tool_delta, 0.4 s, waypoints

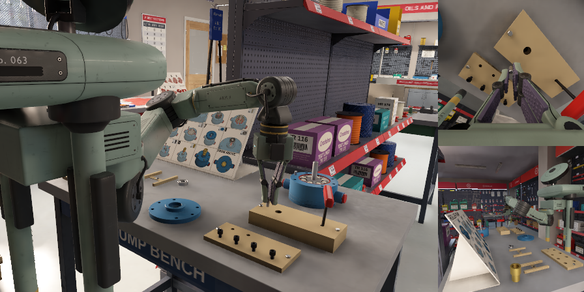R 131 305 767, 0 100 -1, 100 0 8, 7. Base. Camera 399, 1 24 97, 100 -3 0

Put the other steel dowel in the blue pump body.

R586629471499501500493
